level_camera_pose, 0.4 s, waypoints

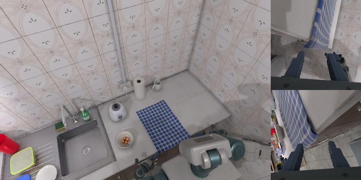R 423 1348 538, -84 52 14, 51 86 -9, 48. L 66 1343 385, 66 31 69, 21 -95 22, 44. Camera 2236, -6 77 63, 100 8 0
R606837385416552514551586491048 L516836346566531569521405522044

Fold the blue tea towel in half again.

R606837385416552514551586491051 L517836346566531569521405523049
